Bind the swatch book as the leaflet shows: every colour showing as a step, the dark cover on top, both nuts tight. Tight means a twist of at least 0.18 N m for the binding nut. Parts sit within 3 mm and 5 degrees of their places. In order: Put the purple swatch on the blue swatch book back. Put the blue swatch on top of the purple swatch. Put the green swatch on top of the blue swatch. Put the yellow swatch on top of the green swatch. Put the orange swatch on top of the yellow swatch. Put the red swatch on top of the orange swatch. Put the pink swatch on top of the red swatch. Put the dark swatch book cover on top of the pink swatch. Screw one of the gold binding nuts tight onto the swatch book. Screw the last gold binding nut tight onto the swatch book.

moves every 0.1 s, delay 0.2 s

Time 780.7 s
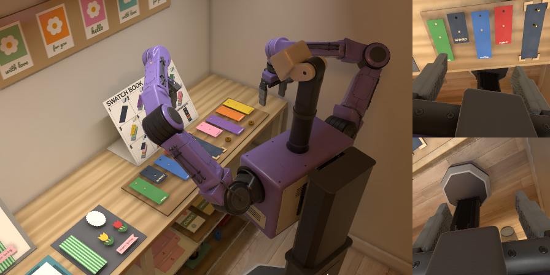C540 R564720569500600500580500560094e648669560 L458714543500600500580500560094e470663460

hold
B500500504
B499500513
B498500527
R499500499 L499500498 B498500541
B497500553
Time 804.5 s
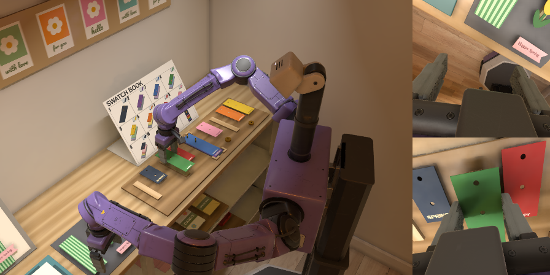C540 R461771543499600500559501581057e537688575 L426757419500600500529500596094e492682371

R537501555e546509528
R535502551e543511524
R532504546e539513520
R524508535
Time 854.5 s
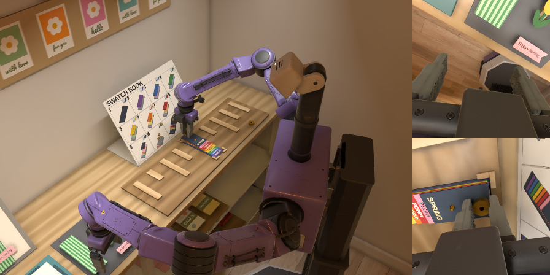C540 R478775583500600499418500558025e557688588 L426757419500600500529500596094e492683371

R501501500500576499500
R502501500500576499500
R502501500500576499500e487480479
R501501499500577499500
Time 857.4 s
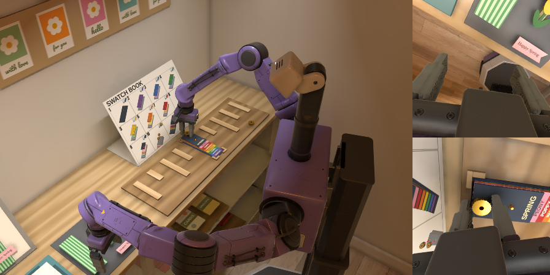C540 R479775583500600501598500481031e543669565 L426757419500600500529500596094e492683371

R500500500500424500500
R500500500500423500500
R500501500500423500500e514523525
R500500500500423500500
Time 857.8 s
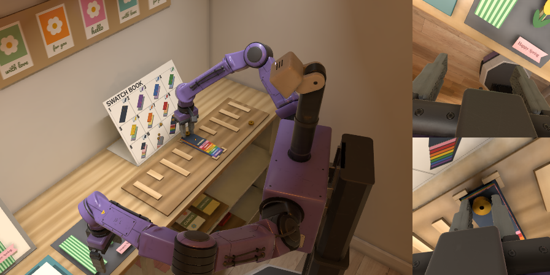C540 R479775584500600500576500565031e549674575 L426757419500600500529500596094e492683371

R500500500500424500500
R501500500500424500500e511523518
R501500500500424500500
R500500500500424500500
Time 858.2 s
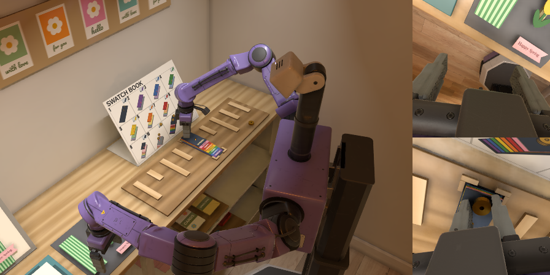C540 R478775584499600500496500600031e553681583 L426757419500600500529500596094e492683371

R500500500500423500500e507520512
R500500500500423500500
R500500500500423500500
R500500500500424500500e505518508
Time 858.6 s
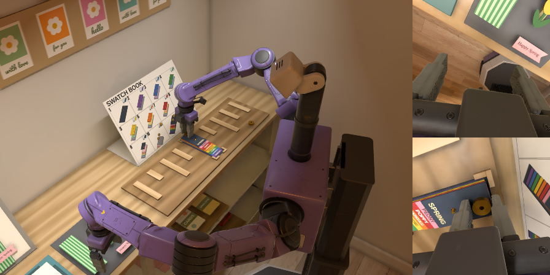C540 R478775583500600499420500559031e556689587 L426757419500600500529500596094e492683371

R500500500500424500500
R500500500500424500500
R500499500500423501500
R501500500500423501500e505515506
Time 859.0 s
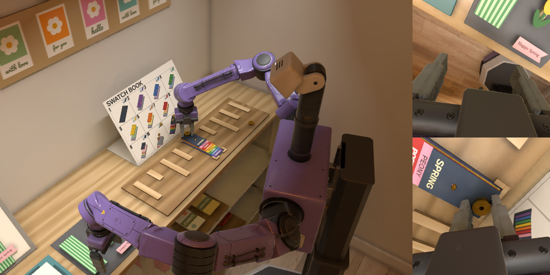C540 R478775583501600500403501474031e558695590 L426757419500600500529500596094e492683371

R501500500500437500500
R501500500500461500500
R500500500500483500469
hold
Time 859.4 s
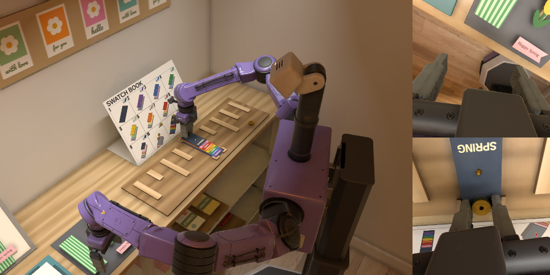C540 R479775583500600500458500409031e560699592 L426757419500600500529500596094e492683371

hold
hold
R500500500500514500500
R500500500500537500500
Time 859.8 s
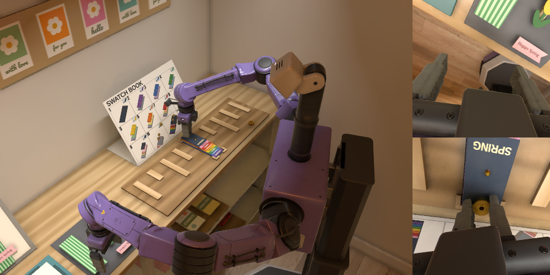C540 R479775583500600500472500404025e560700592 L426757419500600500529500596094e492683371

R500500500500560500500e498491497
R500500500500572500500
R500500500500576500500
R501500500500577500500e497486495
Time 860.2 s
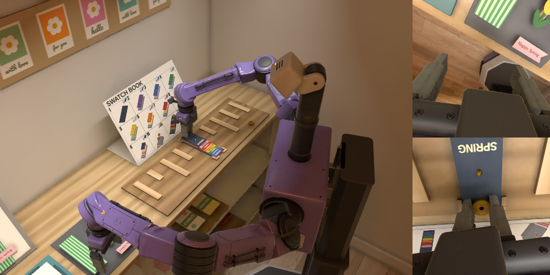C540 R479775583500600500442500419025e559698592 L426757419500600500529500596094e492683371

R501501500500577500500
R500501500500577500500
R500501500500576500500e494484492
R500501500500577500500
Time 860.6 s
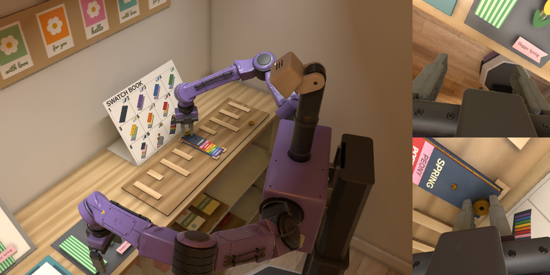C540 R479775583500600500400500494025e558693590 L426757419500600500529500596094e492683371

R500501500500577500500
R500501500500577500500e492481487
R500501500500577500500
R500501500500577500500
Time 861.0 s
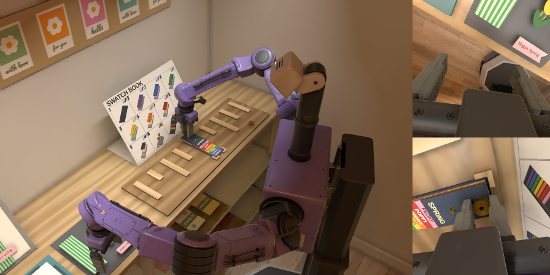C540 R478775584500600499433500575025e556687587 L426757419500600500529500596094e492683371

R500501499500577500500e488479482
R500501499500576499500
R500501499500576499500
R501501499500576499500e485480475
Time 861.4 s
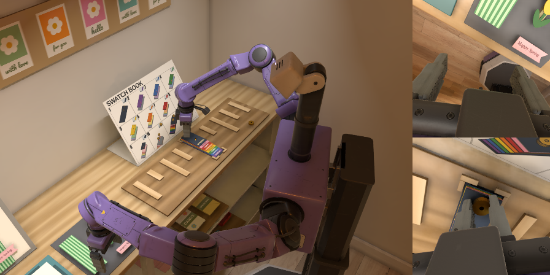C540 R478775584499600500517500599025e553680581 L426757419500600500529500596094e492683371

R501501499500577500500
R501501499500577500500
R501501499500577500500e483485471
R500501499500577500500
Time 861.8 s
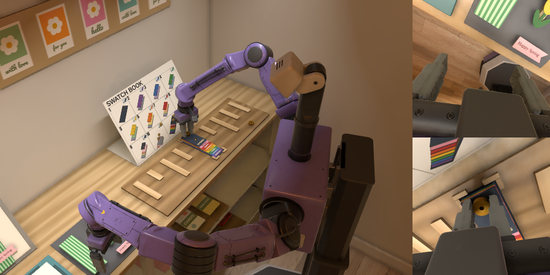C540 R479775584500600500582500558025e548673573 L426757419500600500529500596094e492683371

R500501499500577500500
R500501499500576500500e482491470
R500500499500563499500
R500500499500539499500
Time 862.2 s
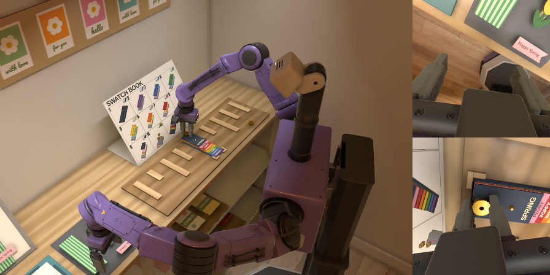C540 R479775584500600500596500472025e542668563 L426757419500600500529500596094e492683371

hold
R500500499500504500500
hold
hold
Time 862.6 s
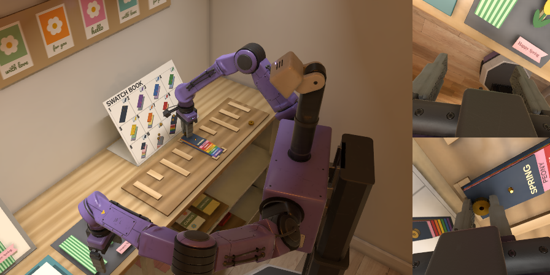C540 R479775583500600500557500418025e538667557 L426757419500600500529500596094e492683371

hold
R500500499500500500515
R500500499500500500506
hold
hold
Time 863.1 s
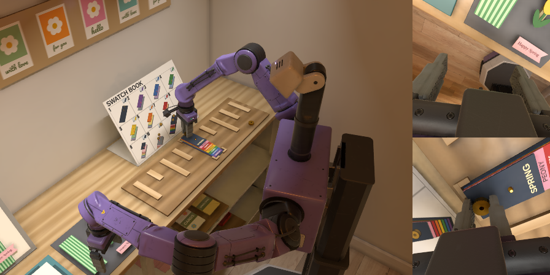C540 R479775583500600500556500417033e538667557 L426757419500600500529500596094e492683371

R500500501500495500500
R500500501500475500500
R500501500500451500500e511506521
R500500500500433500500
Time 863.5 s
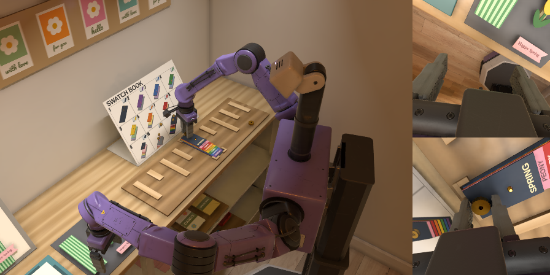C540 R479775583500600500557500418031e538667557 L426757419500600500529500596094e492683371

R500500500500425500500
R500500500500424500500e518513531
R500500500500423500500
R500500500500424500500
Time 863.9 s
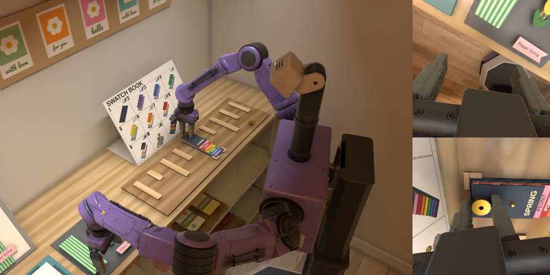C540 R479775583500600500595500470031e542669564 L426757419500600500529500596094e492683371

R500500501500424500500e516518528
R500500500500424500500
R500500500500423500500e515522526
R500500500500423500500
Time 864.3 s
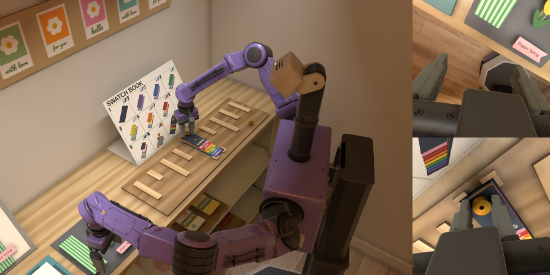C540 R479775583500600500583500556031e548674574 L426757419500600500529500596094e492683371

R500500500500423500500
R500500500500424500500e511523519
R500500500500424500500
R500501501500424500500
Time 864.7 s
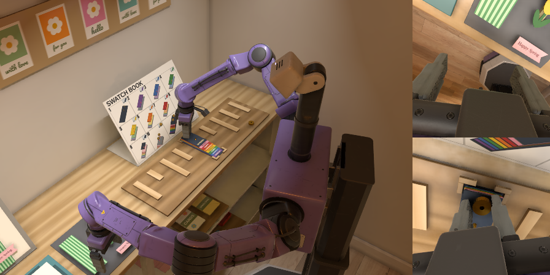C540 R479775583500600500518500598031e553681582 L426757419500600500529500596094e492683371

R500501501500424500500e508522513
R500501500500423500500
R500500500500423500500
R500499500500423500500
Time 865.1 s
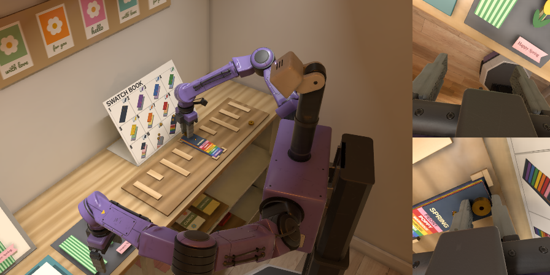C540 R478775584500600499427500568031e556688587 L426757419500600500529500596094e492683371

R500499500500424500500e507517508
R501499499500424500500
R501500499500424500500
R501500500500423500500
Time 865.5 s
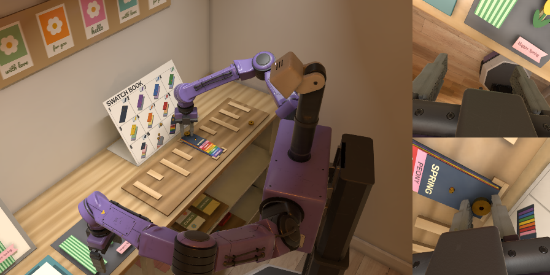C540 R478775583501600500401501485031e558694590 L426757419500600500529500596094e492683371

R500500500499427500500
R500500500499448500500
R500500500499472500469
R500500500500491501500
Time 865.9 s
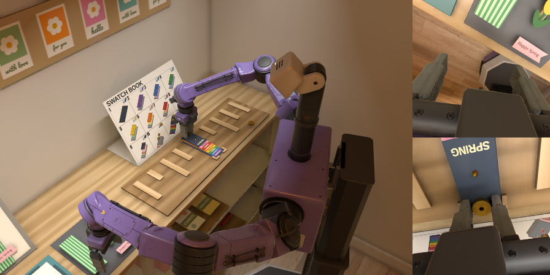C540 R479775583501600500441501420031e559699592 L426757419500600500529500596094e492683371

hold
hold
R500500500500505500500
R500500500500525500500e498498499
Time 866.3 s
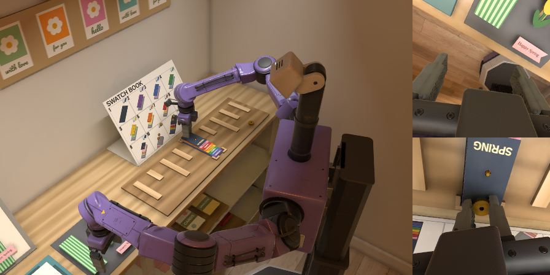C540 R479775583500600500472500404024e560700592 L426757419500600500529500596094e492683371

R500499500500549500500
R500499500500567500500e498491497
R500499500500575500500
R499500500500577500500
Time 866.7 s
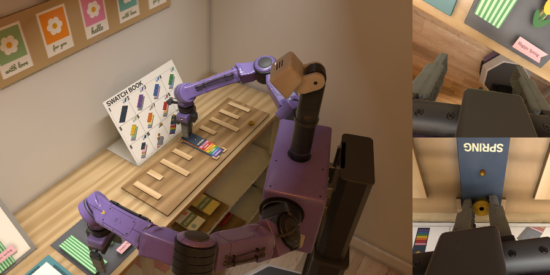C540 R479775583500600500450500413024e559699592 L426757419500600500529500596094e492683371

R500500500500577500500e495486494
R500500500500577500500
R500500500500577500500
R500500500500577500500e494483491
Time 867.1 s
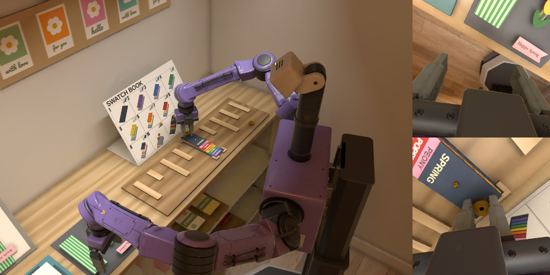C540 R478775583500600500401500483024e558694590 L426757419500600500529500596094e492683371

R500500500500576499500
R500500500500576500500
R500500500500577500500e491481487
R500500500500577500500
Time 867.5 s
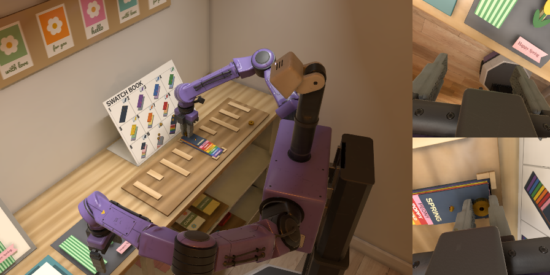C540 R478775583500600500425500567023e556689588 L426757419500600500529500596094e492683371

R501500500500577500500
R501500500500577500500e488479481
R501500500500577500500
R500500500499577500500
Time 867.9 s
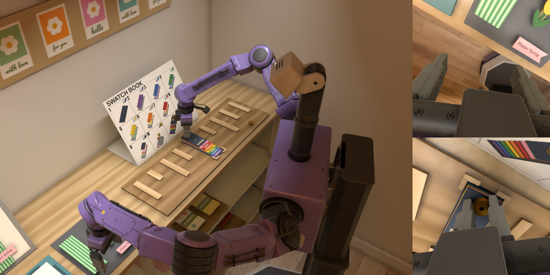C540 R478775584499600500506500600023e553682583 L426757419500600500529500596094e492683371

R500500500499576500500e484481475
R500500499500576500500
R500500499500576499500e484484473
R501500499500577500500
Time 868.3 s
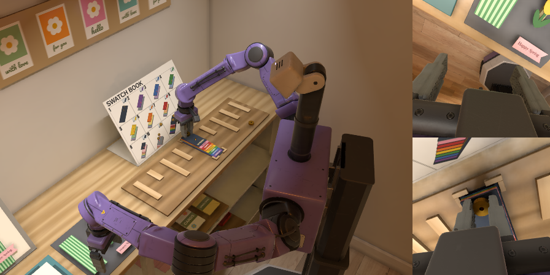C540 R478775584499600500582500557023e548674575 L426757419500600500529500596094e492683371

R501500499500577500500
R500500499500577500500e483490470
R500500499500572500500
R500500499500551500500
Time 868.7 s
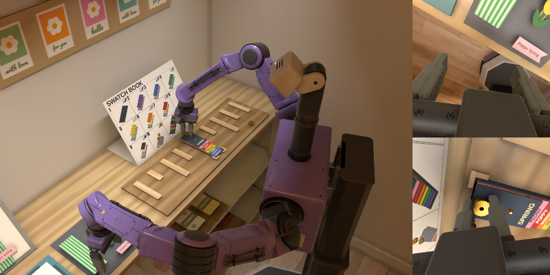C540 R479775584500600500598500483023e543669565 L426757419500600500529500596094e492683371

R500500499500527500500
hold
hold
hold
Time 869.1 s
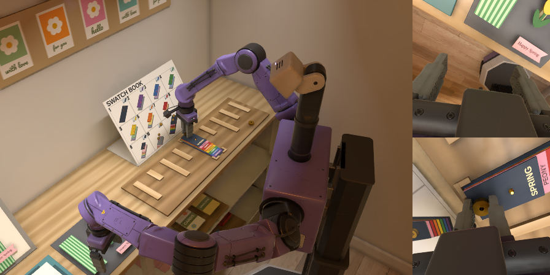C540 R479775584500600500560500420023e538667558 L426757419500600500529500596094e492683371

R499500499500500500515
R499500499500500500508
hold
hold
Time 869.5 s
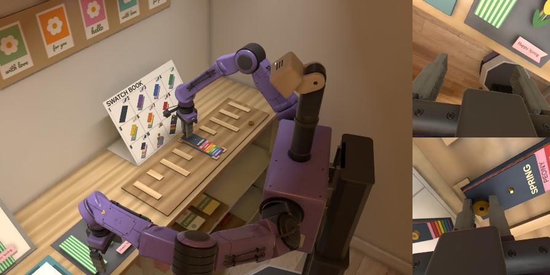C540 R479775583500600500556500417032e538667557 L426757419500600500529500596094e492683371

R501500501500495500500
R501500501500475500500
R500500500500451500500e511505521
R500500500500433500500
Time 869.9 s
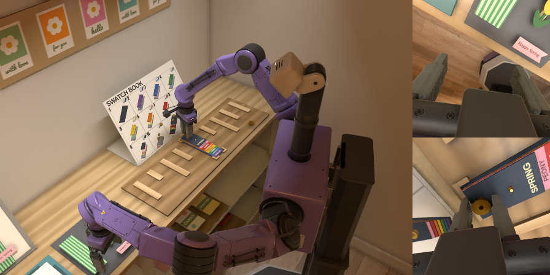C540 R478775583500600500557500417031e538667557 L426757419500600500529500596094e492683371

R500500500500425500500e518511532
R500500501500424500500
R500500500500423500500
R500500500500424500500e517517529
